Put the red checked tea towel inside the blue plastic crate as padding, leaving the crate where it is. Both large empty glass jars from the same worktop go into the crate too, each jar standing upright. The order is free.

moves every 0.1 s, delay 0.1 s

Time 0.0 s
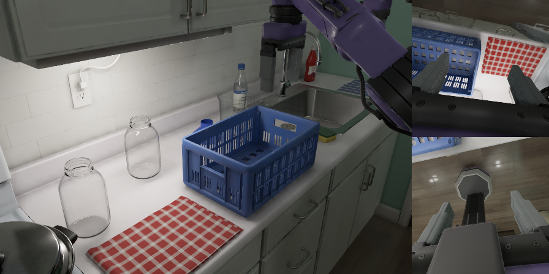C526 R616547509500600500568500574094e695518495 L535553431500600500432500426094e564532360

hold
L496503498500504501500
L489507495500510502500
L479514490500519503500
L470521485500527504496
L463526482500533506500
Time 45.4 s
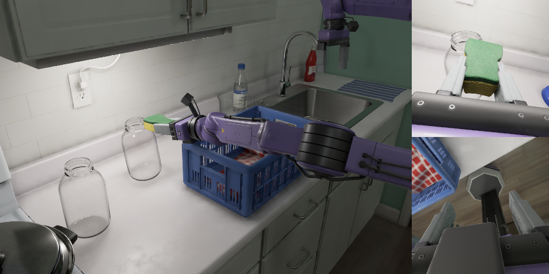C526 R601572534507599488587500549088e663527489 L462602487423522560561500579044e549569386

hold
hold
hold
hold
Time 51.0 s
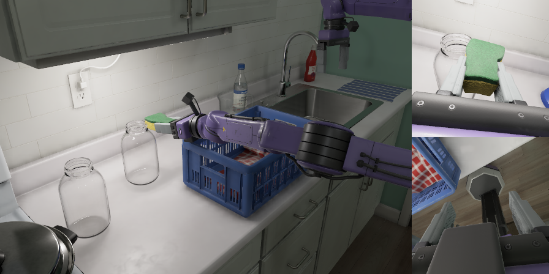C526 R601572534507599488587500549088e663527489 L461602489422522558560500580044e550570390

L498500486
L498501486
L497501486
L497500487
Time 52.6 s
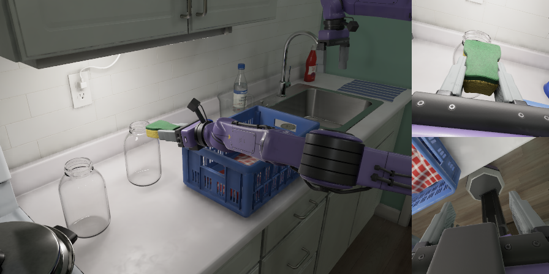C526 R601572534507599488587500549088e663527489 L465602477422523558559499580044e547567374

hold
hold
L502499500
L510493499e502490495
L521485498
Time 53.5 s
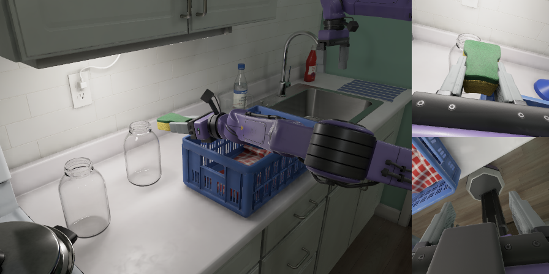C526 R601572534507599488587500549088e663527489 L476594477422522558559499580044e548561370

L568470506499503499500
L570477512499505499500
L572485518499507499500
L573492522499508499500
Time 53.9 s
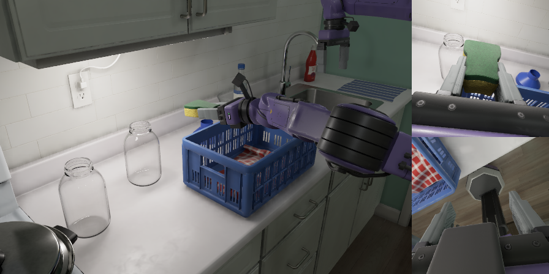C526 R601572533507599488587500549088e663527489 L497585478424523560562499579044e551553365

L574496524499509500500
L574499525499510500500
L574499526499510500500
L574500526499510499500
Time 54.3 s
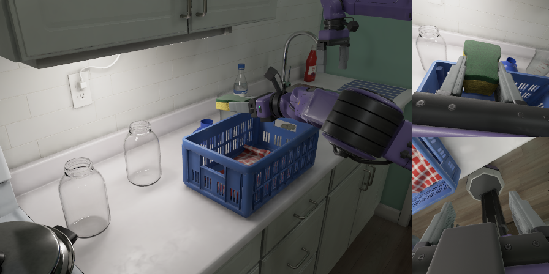C526 R601572534507599488587500549088e663527489 L520583486430524567569500572044e553548367

L574499526499510499500
L574499526499510499500
L574499525499510499500
L573499525499509499500
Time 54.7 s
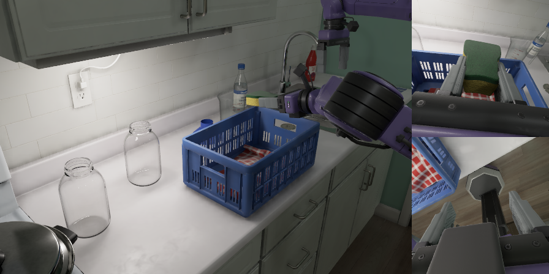C526 R601572534507599488587500549088e663527489 L542583494437525574576500565044e556544375

L574500525499510499500
L573500525499510499500
L570500524499510499500e521488535
L565500522500509499500e521490533
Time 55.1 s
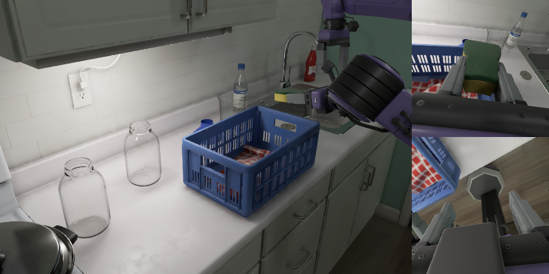C526 R601572534507599488587500549088e663527489 L565583501446527580583500556044e561540385

L554499518500507499500
L542500514500505500500
L526499509
L513500504500502500500
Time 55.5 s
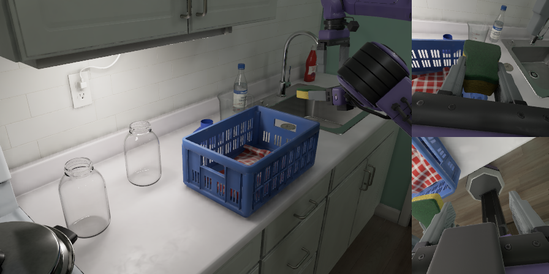C526 R601572534507599488587500549088e663527489 L582583507452527583586500550044e567537394

hold
hold
hold
hold
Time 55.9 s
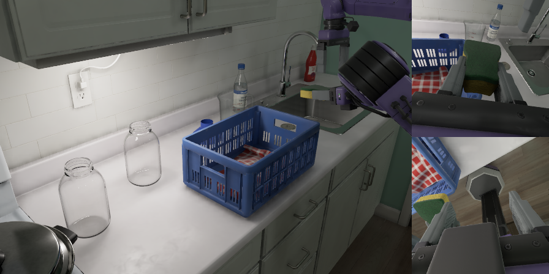C526 R601572534507599488587500549088e663527489 L584583508453527584587500549044e568537396

R492501493
R482502485
R468503475501500501500
R458504467
R452505462502500501500
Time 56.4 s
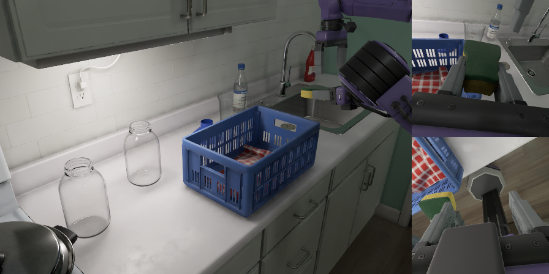C526 R597572530507599488587500549088e660529488 L584583508453527584587500549044e568537396

R452508461502500501500
R462514466
R475521474500500501500
R489525482499500500500e495499489
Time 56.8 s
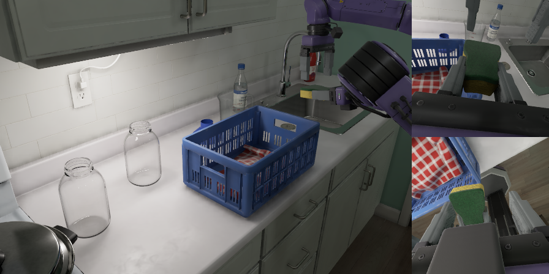C526 R582575519506599490587499549088e652535484 L584583508453527584587500549044e568537396

R499527489498500499500e498495488
R504525493e499494486
R505523495e499494487 L500500500
R504516497499500499500e499497490
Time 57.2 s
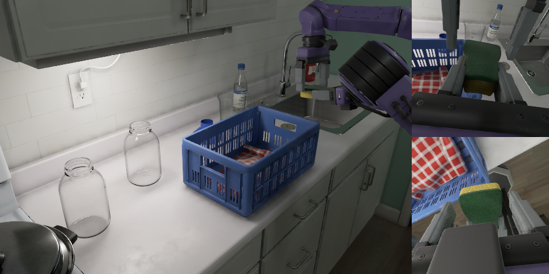C526 R580583514507599489587499549088e650534481 L584583508453527584587500549044e568537396

Re499499494
hold
R501500500500500500460
R500500500500500500460
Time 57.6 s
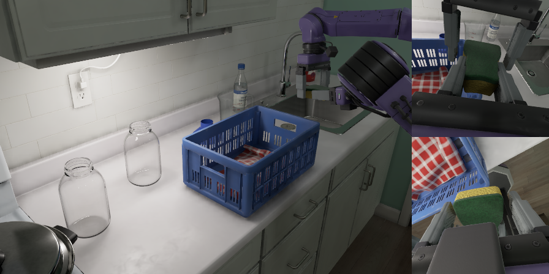C526 R581587513508599488587499549088e650534478 L584583508453527584587500549044e568537396

R500500500500500500463
hold
hold
hold
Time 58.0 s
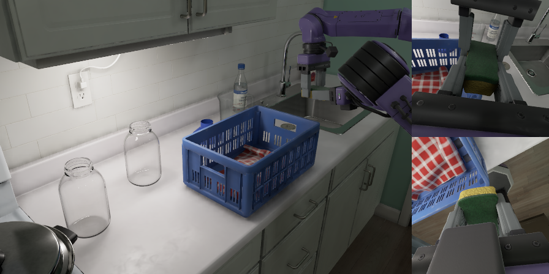C526 R581587513508599488587499549048e650534478 L584583508453527584587500549044e568537396

L500500500500500500540
L500500500500500500540
L500500500500500500540
L500500500500500500517
hold
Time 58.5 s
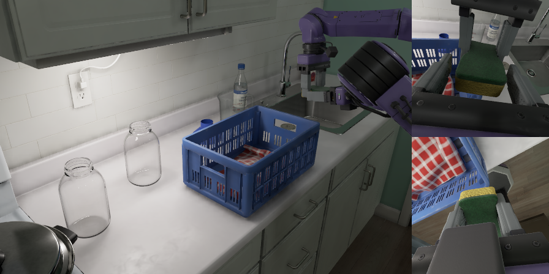C526 R581587513508599488587499549048e650534478 L584583508453527584587500549086e568537396

hold
L503498495
L508495485
L515491474
L520488464
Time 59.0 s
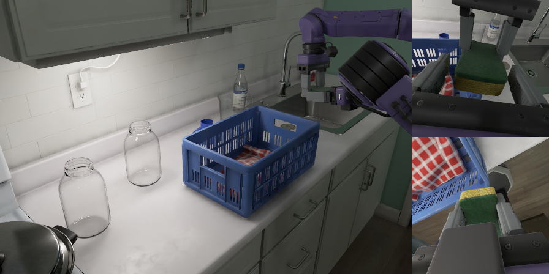C526 R581587513508599488587499549048e650534478 L584583507453527584587500549094e568536395

L522487462
L519489466
L514492475
hold
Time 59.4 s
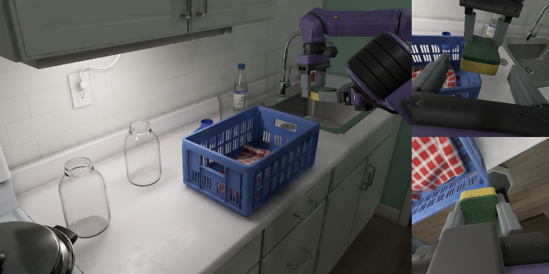C526 R581587513508599488587499549048e650534478 L591579496453527584587499549094e569532389

hold
hold
hold
hold
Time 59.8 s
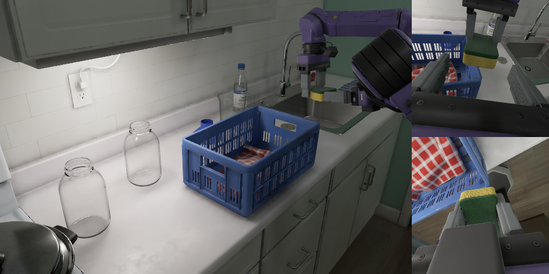C526 R581587513508599488587499549048e650534478 L592578492453527584587500549094e569531387

R509501509
R518502520e514491511
R531504535e521488518 L501500500
R540505546
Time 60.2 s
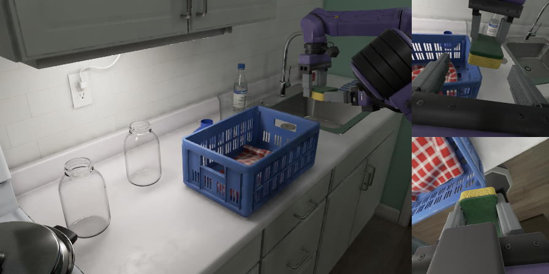C526 R584587516508599488587499549048e651533479 L592578492453527584587499549094e569531387

R547507553
R550507557
R550509557
R549513558501499500500
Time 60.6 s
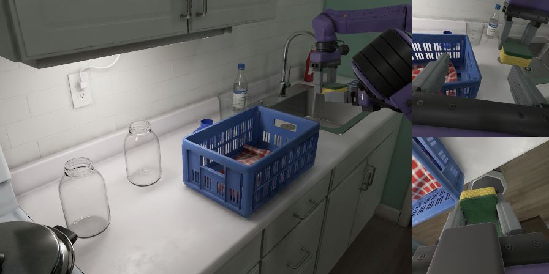C526 R598589533507599488587500549048e659529486 L593578492453527584587500549094e569531387

R545521557
R539531557502499501500
R530544553503498502500
R520554549504498503500e503521527
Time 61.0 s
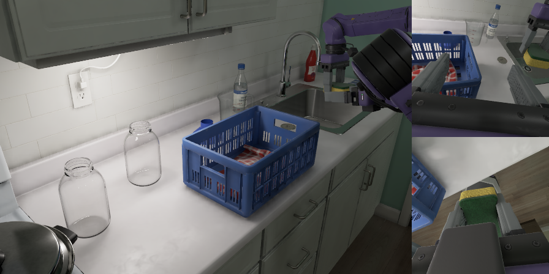C526 R611596550507599489587500550048e665530496 L593578492453527584587500549094e569531387

R509563542505497503500
R501567536506497503500
R495570531506497503500
R493571529506497504500e495538526
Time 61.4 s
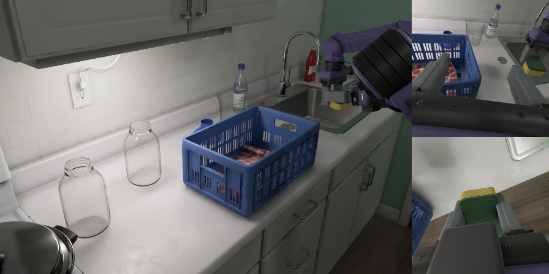C526 R615615564504600494585500553048e666538504 L593578492453527584587500549094e569531387

R492569526505498504500e496541525
R492566523505498504500
R492559518
R492551512
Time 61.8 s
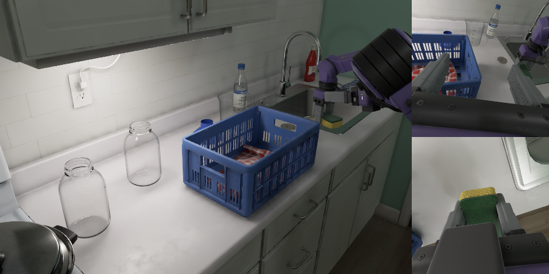C526 R613636572501600499584500555048e664550512 L593578492453527584587500549094e569531387

R493540506
R495531502501500501540e499523508
R497519501501500500540
R499510500500500500540
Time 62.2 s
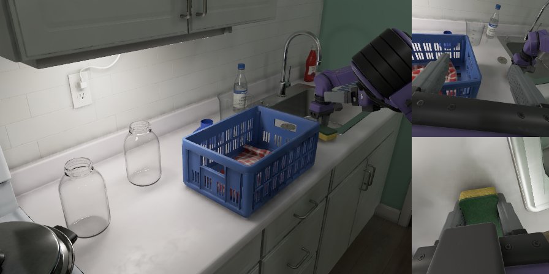C526 R611649574500600500583500555066e662561515 L593578492453527584587500549094e569531387

R500503500500500500513
hold
hold
hold
hold
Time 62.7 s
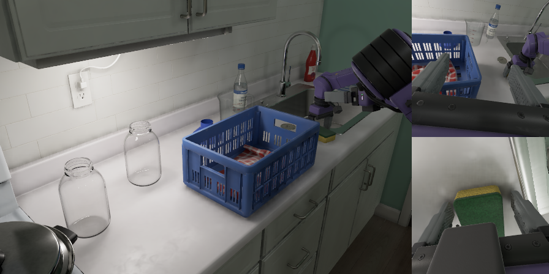C526 R611651574500600500583500555094e662563516 L593578492453527584587500549094e569531387

R501489499 L488501499500499500500
R503477497 L474503498
R505461494 L455505497500498500500
R508451490 L441508495501497501500
R513445484 L432508494501497501500
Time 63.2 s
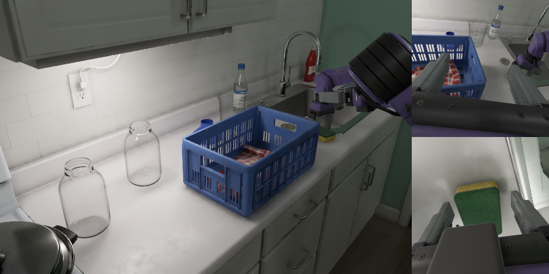C526 R612645574500600500583500555094e663558516 L587579492452527583587500550094e566533384

R519443479 L428510494501497501500
R523443474 L427509495501497501500
R525444471 L426510495501497501500
R524447471 L425510495501496501500
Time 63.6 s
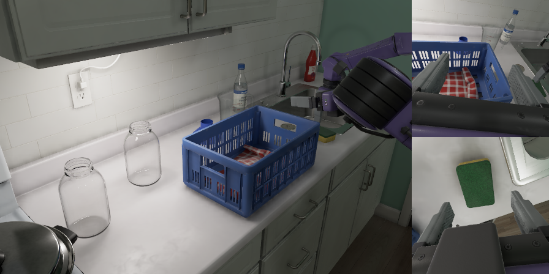C526 R616628568499600500583500555094e670542511 L565582491449526582585500553094e558540374

R523451473 L425511495
R519460478e521468477 L426510496501497500500
R514469483 L426511497501497500500
R509482490 L426511498501497501500
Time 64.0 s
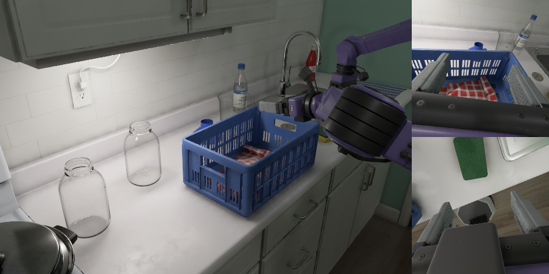C526 R623613560499600501583500555094e680529504 L542585490446525581583500555094e553548367

R504491495 L425513499501497501500
L426514501
L426514503501498500500
L427514503501498500500
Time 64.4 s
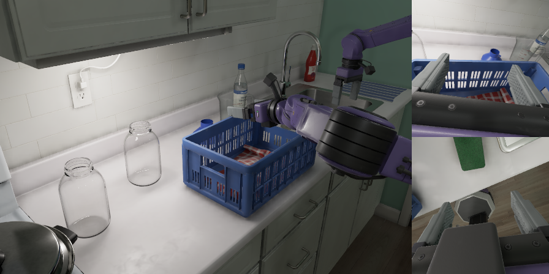C526 R626608557500600500583500555094e681525501 L519588489444524579582500558094e550555364

L427514504
L429515505500498501500
L431515506500498501500
L437516510
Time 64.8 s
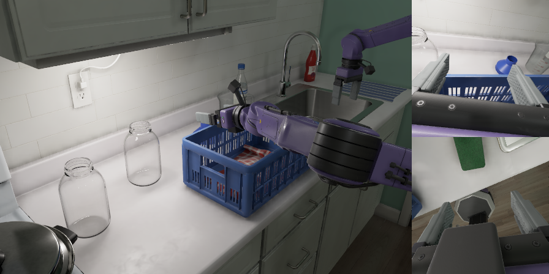C526 R626608557500600500583500555094e681525501 L496593490442523578581500559094e549561368

L445517513501498500500
L457516515
L469514515
L482509512
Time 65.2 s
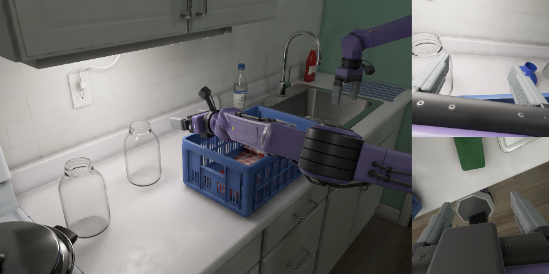C526 R625608557500600500583500555094e681525501 L477598494441523577580500561094e548567379

hold
hold
hold
hold
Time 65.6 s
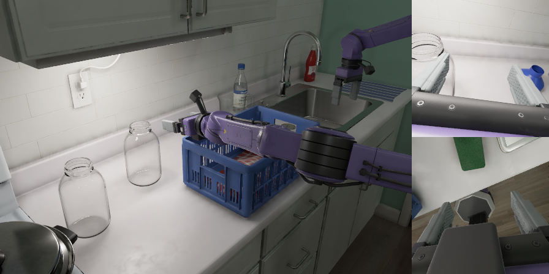C526 R625608557500600500583500555094e681525501 L473601497441523577579500561094e548570384

hold
hold
L492501507
L485503513
L478504519
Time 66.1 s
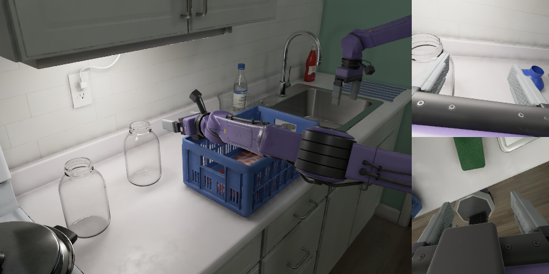C526 R626608557500600500583500555094e681525501 L472601497441523577579500561094e549571385

L478504521
L478502519
L482499516
L487496509
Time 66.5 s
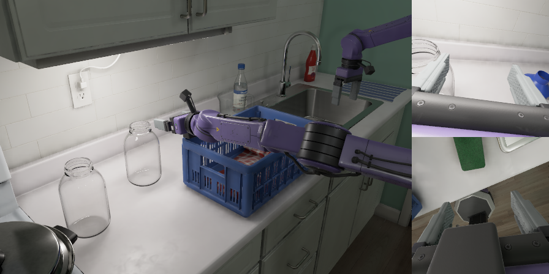C526 R625608557500600500583500555094e681525501 L465603503441523577579500561094e553574399

L492494502
L494495496
L494498491
L495501488
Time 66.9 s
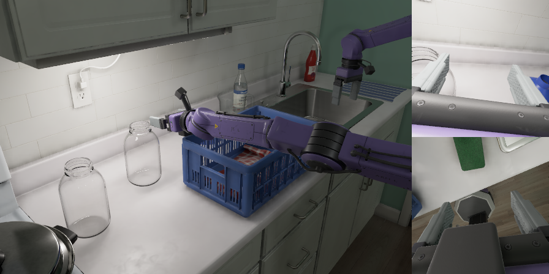C526 R626608557500600500583500555094e681525501 L462602504441523577579500561094e558580408

L500500488
L504500487
L506500487500500500500
L506499486
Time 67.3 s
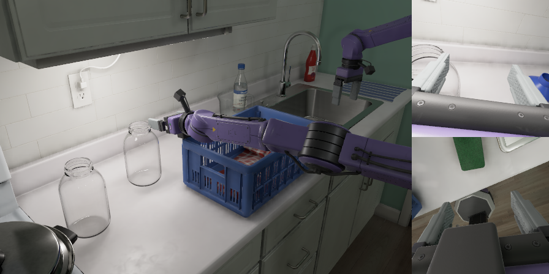C526 R626608557500600500583500555094e681525501 L462602501441523577579500561094e555577402

L505499486
L504499486
L503498487
L502499486
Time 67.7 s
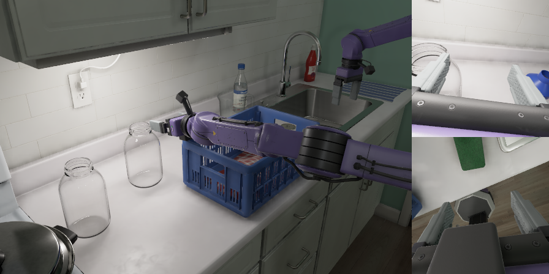C526 R625608557500600500583500555094e681525501 L463602497441522577579500561093e551574393

L502499486
L501499486
L500499486
L499500486
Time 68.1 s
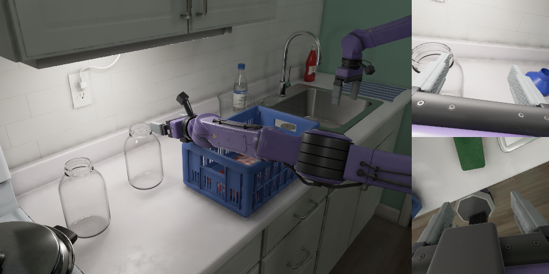C526 R626608557500600500583500555094e681525501 L464601492441522577579500561093e549573387

L498500486
L497500486
L497500487
L495500487
